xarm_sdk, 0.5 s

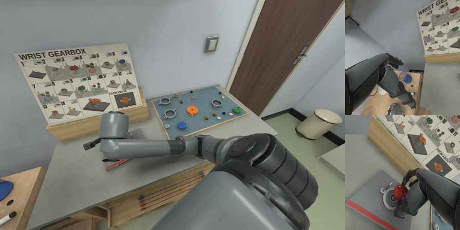R 495 -60 73, -1 -2 -100, 99 -13 -1, 27, tips 18 17 109, 27 76 109, 6 45 64, -14 43 57. L 480 218 362, 0 0 -100, -92 -40 0, 96, tips 17 13 122, 29 -106 123, 6 -107 125, -18 -107 121. Base. Head -38 45. Camera 114 -50 531, 55 -44 -71, -62 -78 0
right.set_servo_cartesian([494.8, -60.1, 73.0, -179.7, 1.3, 82.6])
right.set_gripper_position(241)
right.move_thumb(18.0, 16.8, 108.6)
right.move_index(26.6, 76.2, 109.5)
right.move_middle(5.6, 45.0, 63.7)
right.move_ring(-13.5, 42.6, 56.6)
left.set_servo_cartesian([479.6, 218.0, 362.1, 179.8, 0.0, -66.7])
left.set_gripper_position(850)
left.move_thumb(16.9, 12.6, 122.0)
left.move_index(29.1, -106.0, 123.5)
left.move_middle(5.6, -106.9, 124.6)
left.move_ring(-18.0, -107.0, 121.0)
base.move(0.0, 0.0, 0.0)
head.move(-38.4, 45.0)

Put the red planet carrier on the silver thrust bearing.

right.set_servo_cartesian([494.2, -60.7, 69.8, -180.4, -2.5, 82.6])
right.set_gripper_position(109)
right.move_thumb(21.1, 34.1, 103.4)
right.move_index(25.6, 59.1, 102.5)
right.move_middle(5.6, 45.0, 63.5)
right.move_ring(-13.5, 42.6, 56.5)
left.set_servo_cartesian([479.5, 217.7, 362.2, 179.8, 0.1, -66.8])
